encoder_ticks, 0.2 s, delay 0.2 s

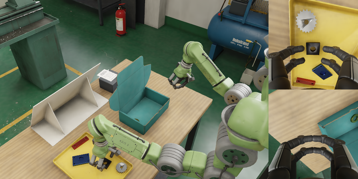R joints 9 -26 96 50 67 -143 -14, 500 -219 132, 17 14 -97, 39 90 20, 0, tips 19 -6 129, 18 4 130, -18 5 130, -18 -5 131. L joints 17 3 62 44 53 -138 -46, 538 335 34, 0 0 -100, -14 99 0, 44, tips 18 30 131, 18 -30 130, -18 -30 130, -18 30 131. Torso joints 666. Base. Camera 67 713 1018, 46 -58 -67, -78 -62 0
2148,1747,3145,2614,2806,419,1891,0,19,-6,129,18,4,130,-18,5,130,-18,-5,131,2239,2077,2754,2545,2650,472,1528,44,18,30,131,18,-30,130,-18,-30,130,-18,30,131,666,0,0,2048

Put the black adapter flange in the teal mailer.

2148,1747,3145,2614,2806,419,1891,0,19,8,120,18,-18,114,-18,-18,113,-18,18,114,2237,2077,2748,2547,2645,479,1525,46,18,32,132,18,-32,132,-18,-32,132,-18,32,132,666,0,0,2048
